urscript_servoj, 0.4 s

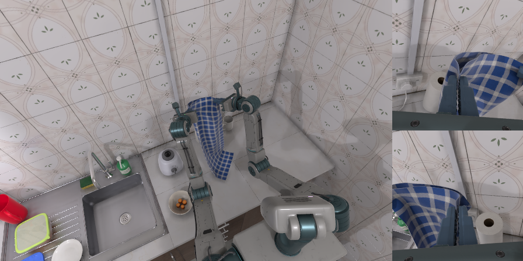R joints 59 -6 99 18 -93 0, 759 -116 1411, 83 41 -38, 38 -91 -16, 3. L joints 61 -14 95 16 -94 2, 757 37 1412, 75 -51 -42, -43 -86 27, 2. Torso joints 857. Camera -10 277 2236, 60 -20 -77, -41 -91 -8
servoj([1.0350, -0.1056, 1.7360, 0.3168, -1.6301, -0.0087]) # right
rq_move(248) # right
servoj([1.0642, -0.2467, 1.6538, 0.2855, -1.6443, 0.0435]) # left
rq_move(249) # left
set_torso([0.857])

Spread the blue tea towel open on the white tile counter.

servoj([1.2029, -0.0926, 1.6258, 0.3133, -1.6287, 0.0211]) # right
rq_move(250) # right
servoj([1.2437, -0.2403, 1.5160, 0.2679, -1.6316, 0.0462]) # left
rq_move(245) # left
